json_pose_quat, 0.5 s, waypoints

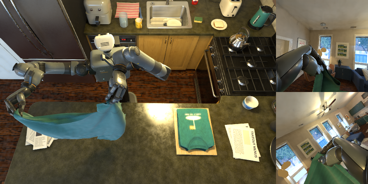R 552 -399 744, 95 28 -13, 31 -92 25, 0, tips 16 41 123, 24 49 125, 6 46 124, -14 43 56. L 554 18 784, 66 -56 -50, -74 -37 -56, 0, tips 9 -41 122, 23 -41 121, 6 -60 125, -13 -50 119. Base. Camera 882 112 1459, -45 5 -89, 14 99 -1
{"right": {"position": [0.552, -0.399, 0.744], "rotation": [0.011, -0.725, -0.203, -0.658], "gripper": 0.000, "thumb": [0.016, 0.041, 0.123], "index": [0.024, 0.049, 0.125], "middle": [0.006, 0.046, 0.124], "ring": [-0.014, 0.043, 0.056]}, "left": {"position": [0.554, 0.018, 0.784], "rotation": [0.002, -0.660, 0.559, -0.502], "gripper": 0.000, "thumb": [0.009, -0.041, 0.122], "index": [0.023, -0.041, 0.121], "middle": [0.006, -0.060, 0.125], "ring": [-0.013, -0.050, 0.119]}, "base": [0.000, 0.000, 0.000]}

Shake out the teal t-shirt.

{"right": {"position": [0.559, -0.389, 0.748], "rotation": [0.014, -0.725, -0.211, -0.655], "thumb": [0.023, 0.080, 0.101], "index": [0.022, 0.028, 0.114], "middle": [0.006, 0.028, 0.112], "ring": [-0.013, 0.042, 0.057]}, "left": {"thumb": [0.023, -0.077, 0.102], "index": [0.022, -0.025, 0.112], "middle": [0.006, -0.046, 0.119], "ring": [-0.013, -0.048, 0.118]}}
